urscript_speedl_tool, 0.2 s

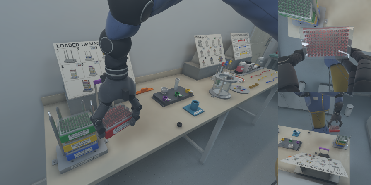R -55 329 348, 0 100 1, 77 0 63, 101, tips 0 -65 177, 15 74 177, -15 45 178. Base. Camera 542, 2 50 86, 100 -4 0

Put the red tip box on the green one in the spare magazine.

speedl(in_tool([0.018, -0.153, -0.058, 0.01, -0.01, 0.25]), a=5)
rq_move(110)
set_thumb([0.000, 0.000, 0.000])
set_index([0.000, 0.000, 0.000])
set_middle([0.000, 0.000, 0.000])
set_base([0.000, 0.000, 0.00])
